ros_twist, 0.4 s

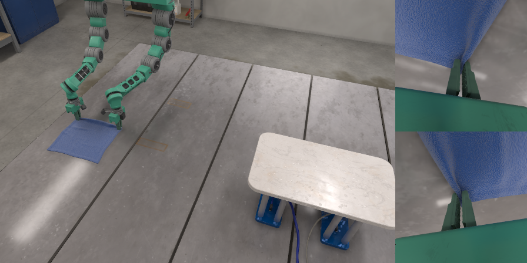R 573 -146 -2, 6 0 -100, 100 -1 6, 7. L 578 138 -2, 6 0 -100, -100 0 -6, 7. Base. Camera 1732 938 1224, -71 -19 -68, -27 96 2

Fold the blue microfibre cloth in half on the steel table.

right_twist: {linear: {x: -0.074, y: 0.001, z: 0.089}, angular: {x: -0.01, y: 0.11, z: 0.00}}
right_gripper: {position: 0.004}
left_twist: {linear: {x: -0.073, y: -0.001, z: 0.089}, angular: {x: 0.01, y: 0.10, z: 0.00}}
left_gripper: {position: 0.004}
cmd_vel: {linear: {x: 0.000, y: 0.000}, angular: {z: 0.000}}
